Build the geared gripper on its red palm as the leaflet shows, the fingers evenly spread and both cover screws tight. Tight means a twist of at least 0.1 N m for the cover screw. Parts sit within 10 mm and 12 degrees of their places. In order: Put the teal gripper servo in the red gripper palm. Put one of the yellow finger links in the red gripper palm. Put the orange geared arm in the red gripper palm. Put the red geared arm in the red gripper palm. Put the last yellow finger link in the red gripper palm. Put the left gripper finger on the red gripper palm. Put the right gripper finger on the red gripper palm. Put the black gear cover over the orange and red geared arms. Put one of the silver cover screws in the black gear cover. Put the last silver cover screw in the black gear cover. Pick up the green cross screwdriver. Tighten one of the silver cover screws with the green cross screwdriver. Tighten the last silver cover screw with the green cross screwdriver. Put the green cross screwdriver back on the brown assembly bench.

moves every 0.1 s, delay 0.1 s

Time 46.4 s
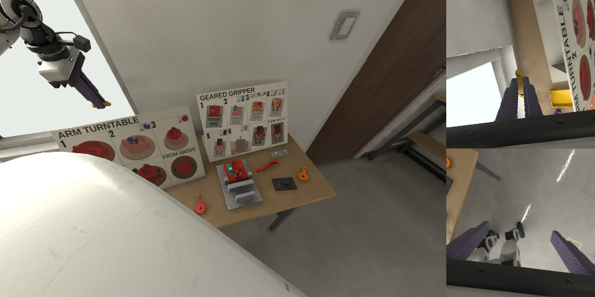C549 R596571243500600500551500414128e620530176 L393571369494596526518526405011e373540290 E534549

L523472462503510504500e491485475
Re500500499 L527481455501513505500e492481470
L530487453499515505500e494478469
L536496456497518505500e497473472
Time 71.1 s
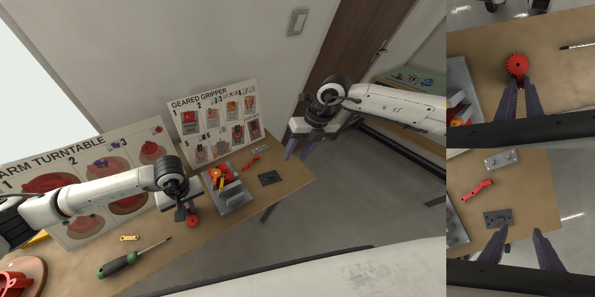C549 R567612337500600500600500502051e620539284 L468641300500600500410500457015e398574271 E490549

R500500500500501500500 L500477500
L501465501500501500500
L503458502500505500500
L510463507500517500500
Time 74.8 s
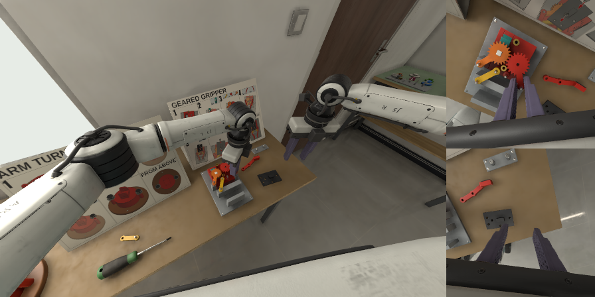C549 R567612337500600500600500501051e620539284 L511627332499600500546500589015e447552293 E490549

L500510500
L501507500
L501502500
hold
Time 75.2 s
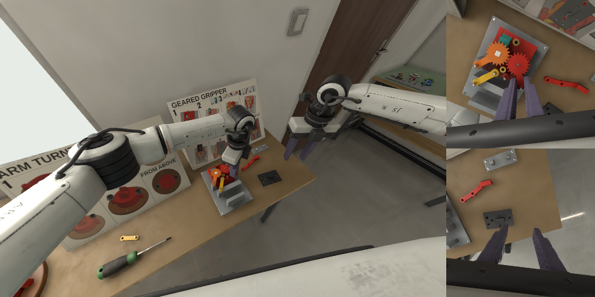C549 R567612337500600500600500501051e620539284 L510629332499600500546500589015e447554293 E490549

hold
L500499499
L501498499500500500514
L501498500500500500507
hold
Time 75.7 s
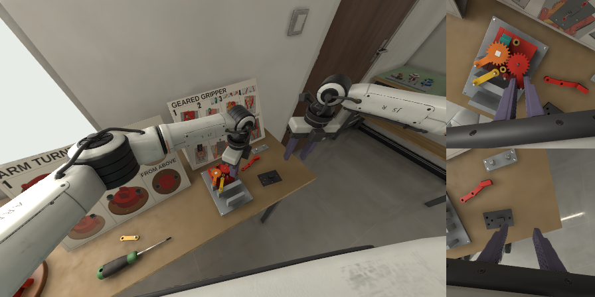C549 R567612337500600500600500501051e620539284 L511629332499600501546500589015e447554293 E490549

L500500500
hold
hold
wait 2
L500489500
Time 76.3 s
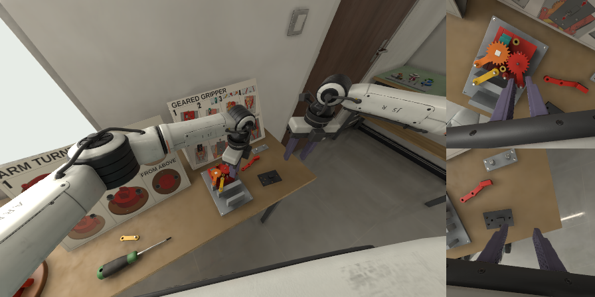C549 R567612337500600500600500501051e620539284 L511629332499600501546500589022e447553293 E490549

L498478499500498500525
L490476494500489500500
L482481488500478500500
L475490484500470499500
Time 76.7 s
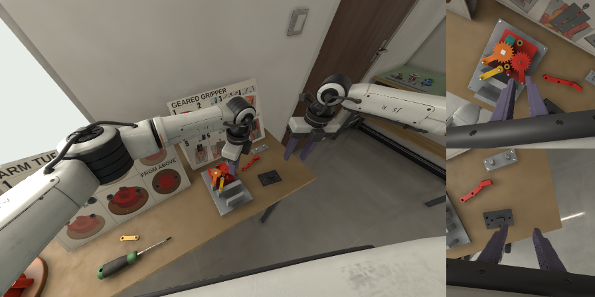C549 R567612337500600500600500501051e620539284 L509622331499600501539500592022e444550294 E490549

L472499482499465499500e465509496
L471502481499464500500e468512494
L471503480499464500500
L471503480499463500500
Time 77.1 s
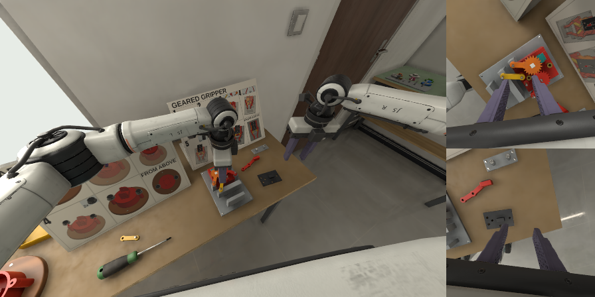C549 R567612337500600500600500501051e620539284 L497619323500600501490499599047e428553293 E490549

L470502481499463500500
L471502481499464500500
L471503481499464500500
L471503481499464501500
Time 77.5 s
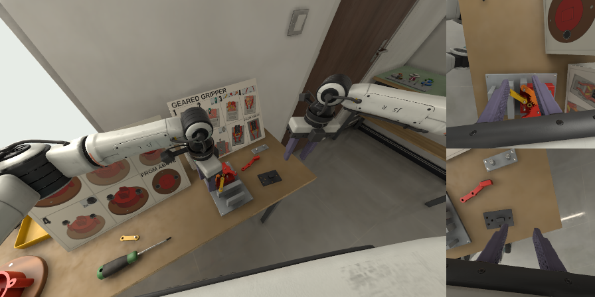C549 R567612337500600500600500501051e620539284 L484620315501600501438500579047e413556288 E490549

L471502481499464501500
L471502481500464500500
L471502481500464500500
L471503481499464500500
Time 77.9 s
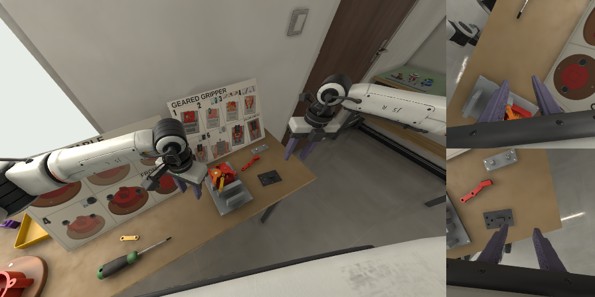C549 R567612337500600500600500501051e620539284 L470621307500600501406500534047e400560280 E490549

L471503481499464500500
L471502481499464500500
L471502481499464500500
L471503481499464500500
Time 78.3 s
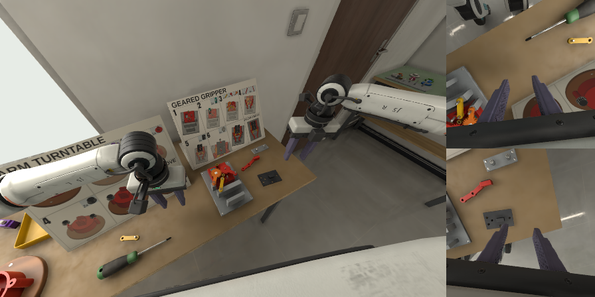C549 R567612337500600500600500501051e620539284 L457622298501600501402501479047e388562269 E490549

L471503481500464501500
L471502481500464501500
L471502481499464500500
L471503481499464500500
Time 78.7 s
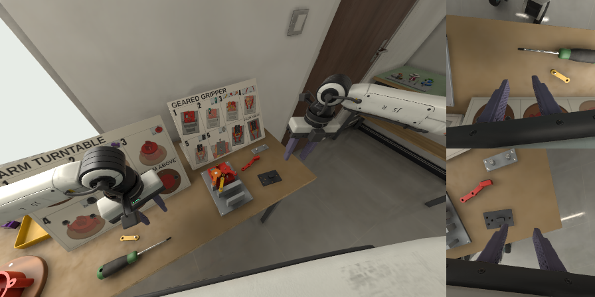C549 R567612337500600500600500501051e620539284 L444623290500600501429501430047e377562256 E490549

L471502481499464500500
L472502482500466500500
L475502483500469500500
L481501487499476500500
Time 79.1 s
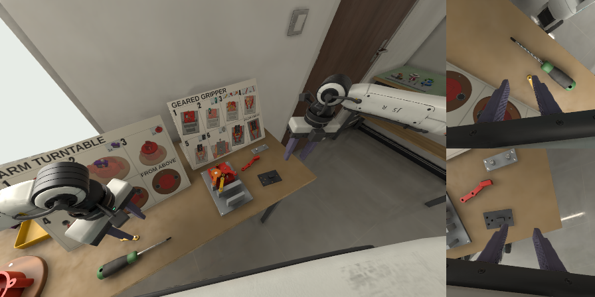C549 R567612337500600500600500501051e620539284 L431624282500600501476501403047e368558240 E490549

L487501492499484500500
L494501496
L498500499500498500500
L500500500
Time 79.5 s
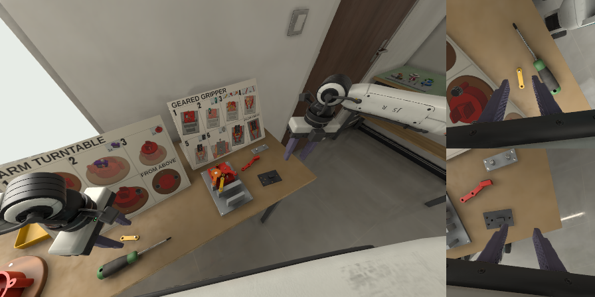C549 R567612337500600500600500501051e620539284 L425625278501600500502500400047e365555232 E490549

hold
hold
hold
L495512501500500500480
L491524502
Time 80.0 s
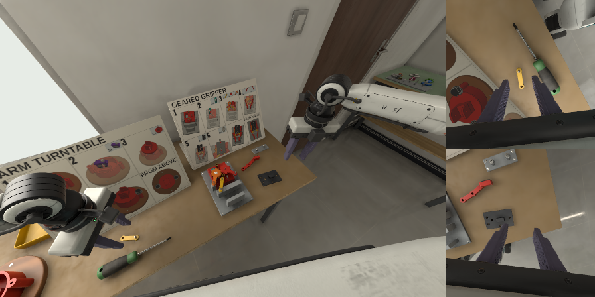C549 R567612337500600500600500501051e620539284 L425625278501600500503500400047e365555231 E490549

L492531502
L495532501500500501500e502507501
L498525500
L500515501
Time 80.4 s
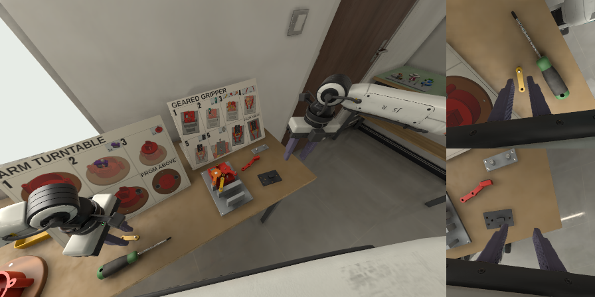C549 R567612337500600500600500501051e620539284 L422635278500600500503500400027e366557230 E490549

L501508500
hold
hold
L500500500500500500473
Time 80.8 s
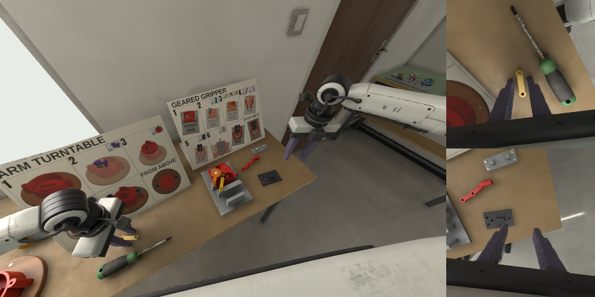C549 R567612337500600500600500501051e620539284 L422641279500600500503500400027e366559231 E490549

hold
hold
hold
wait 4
L500489500
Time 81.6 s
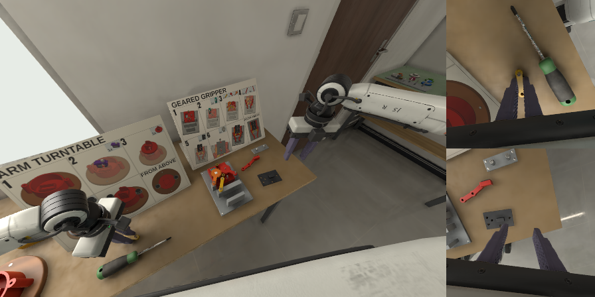C549 R567612337500600500600500501051e620539284 L422641279500600500503500400011e366559231 E490549

L500476500
L500463501
L505457503
L519464510499503500500
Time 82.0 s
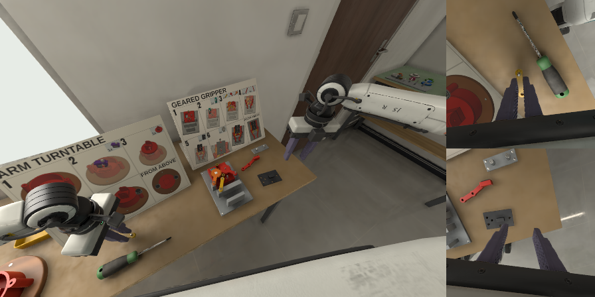C549 R567612337500600500600500501051e620539284 L422632279500600501503501400011e365555230 E490549

L535477519499507500500
R500500501 L545489525499509500500
L548497527500509500500e531519556
L549500526501509500500e535514552
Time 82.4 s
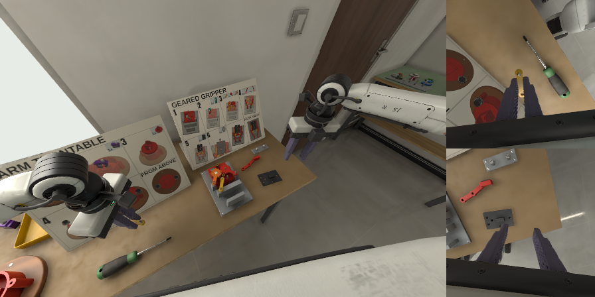C549 R567612337501600500600499501051e620539284 L436620286500600499494499400011e372561247 E490549

L548500526501509500500
L549500527500509499500
L549500527501509499500
L548501526501508499500
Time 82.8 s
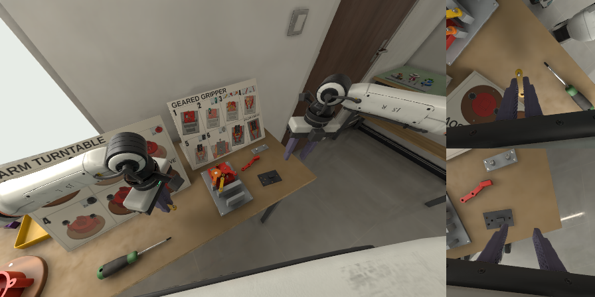C549 R567612337501600500600499501051e620539284 L458620298500600499480499402011e390566269 E490549

L548501527501508499500
L549500527501509500500
L549500527501509500500
L548500527501509499500
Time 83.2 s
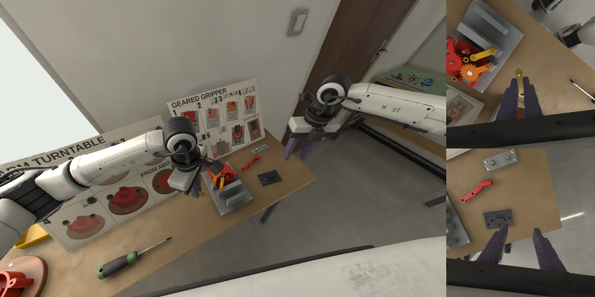C549 R567612337501600500600499501051e620539284 L479621309499600499467499406011e411566283 E490549

L547501527501509499500
L545501526501508499500
L540502522502507499500
L527507515502505499500
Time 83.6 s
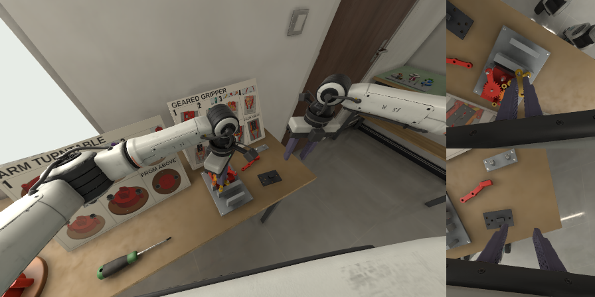C549 R567612337501600500600499501051e620539284 L501621320499600499455498411011e433562290 E490549

L513511509501503499500
L504509504
hold
hold
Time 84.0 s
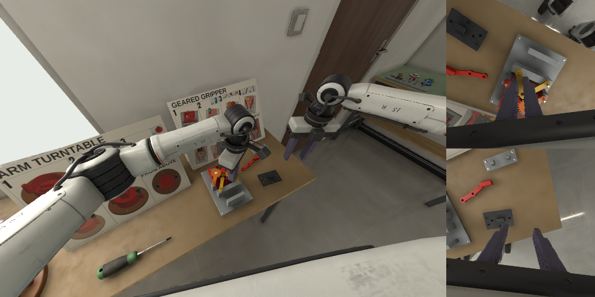C549 R567612337500600500600500501051e620539284 L509624324500600500450500413011e442562291 E490549

hold
L500503502
L499507503
L499508502
